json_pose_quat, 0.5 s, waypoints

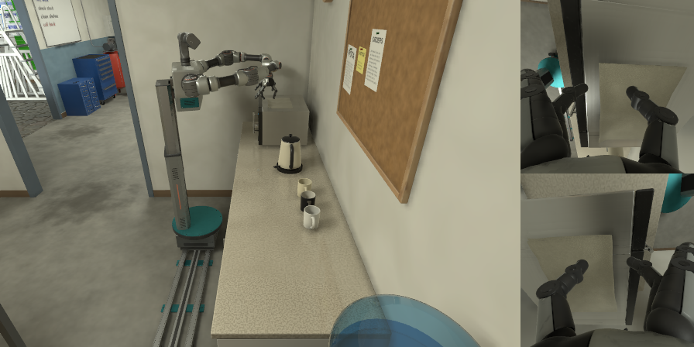R 643 36 1272, 5 -1 -100, -97 23 -5, 58, tips 0 -39 145, 23 99 133, 0 37 146, -23 99 133. L 702 281 1272, 5 -1 -100, 97 -23 5, 58, tips 0 39 145, 23 -98 133, 0 -37 147, -23 -102 129. Base. Camera 23 -2213 1877, 21 85 -48, 97 -24 0
{"right": {"position": [0.643, 0.036, 1.272], "rotation": [0.017, -0.619, 0.785, -0.019], "gripper": 0.058, "thumb": [0.000, -0.039, 0.145], "index": [0.023, 0.099, 0.133], "middle": [0.000, 0.037, 0.146], "ring": [-0.023, 0.099, 0.133]}, "left": {"position": [0.702, 0.281, 1.272], "rotation": [0.017, 0.785, 0.619, 0.018], "gripper": 0.058, "thumb": [0.000, 0.039, 0.145], "index": [0.023, -0.098, 0.133], "middle": [0.000, -0.037, 0.147], "ring": [-0.023, -0.102, 0.129]}, "base": [0.000, 0.000, 0.000]}

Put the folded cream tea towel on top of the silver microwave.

{"right": {"position": [0.625, 0.041, 1.331], "rotation": [0.063, -0.616, 0.781, -0.076], "index": [0.023, 0.102, 0.129], "middle": [0.000, 0.038, 0.147], "ring": [-0.023, 0.103, 0.128]}, "left": {"position": [0.684, 0.285, 1.332], "rotation": [0.078, 0.781, 0.617, 0.061], "index": [0.023, -0.103, 0.128]}}
